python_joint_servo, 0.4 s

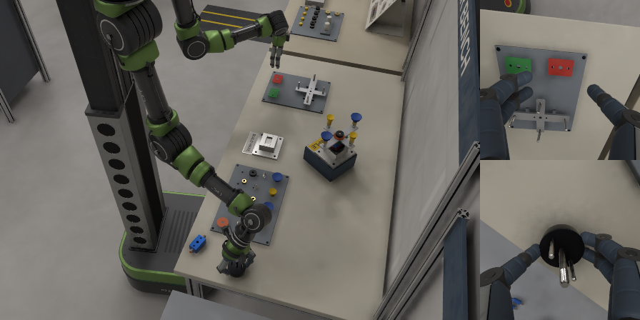R joints 31 7 73 -37 -93 -69, 377 -480 30, 0 0 -100, 77 64 0, 48, tips 0 -32 144, 12 33 147, -12 34 147. L joints 28 1 96 -32 -72 -125, 439 475 129, 0 0 -100, 17 99 0, 71, tips 0 45 146, 12 -43 147, -12 -43 147. Torso joints 841. Base. Camera 465 -1168 1374, -7 64 -76, 99 12 1
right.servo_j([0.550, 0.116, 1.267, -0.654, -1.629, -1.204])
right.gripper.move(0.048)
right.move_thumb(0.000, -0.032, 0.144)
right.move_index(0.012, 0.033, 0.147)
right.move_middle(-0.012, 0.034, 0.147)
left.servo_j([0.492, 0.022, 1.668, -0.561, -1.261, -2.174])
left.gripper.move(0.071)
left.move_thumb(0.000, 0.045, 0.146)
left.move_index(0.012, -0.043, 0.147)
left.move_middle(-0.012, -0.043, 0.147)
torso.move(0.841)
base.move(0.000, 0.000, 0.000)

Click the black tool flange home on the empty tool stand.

right.servo_j([0.431, 0.013, 1.501, -0.672, -1.704, -1.322])
right.gripper.move(0.033)
right.move_thumb(0.000, 0.001, 0.131)
right.move_index(0.012, 0.003, 0.138)
right.move_middle(-0.012, 0.004, 0.138)
left.servo_j([0.493, 0.022, 1.668, -0.559, -1.261, -2.175])
left.gripper.move(0.072)
